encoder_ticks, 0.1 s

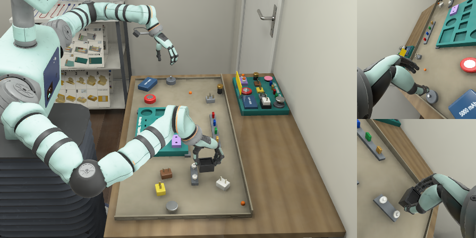R joints 60 53 -42 95 73 -86 65, 610 -221 887, -2 -2 -100, 99 12 -2, 41, tips 13 10 105, 17 63 106, 3 63 105. L joints 27 86 -11 114 107 -69 19, 481 344 949, 0 0 -100, -85 53 0, 49, tips 13 -8 105, 18 -70 106, 4 -70 106. Torso joints 205. Base. Camera 513 -1069 1670, 1 81 -59, 100 -2 -1
2732,2656,1568,3129,2876,1071,2790,41,13,10,105,17,63,106,3,63,105,2351,3023,1923,3339,3262,1265,2269,49,13,-8,105,18,-70,106,4,-70,106,205,0,0,2048

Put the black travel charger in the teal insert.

2744,2634,1553,3161,2906,1066,2738,26,14,30,101,17,49,103,4,56,104,2350,3023,1923,3339,3262,1266,2269,49,13,-8,105,18,-69,106,4,-71,106,205,0,0,2048
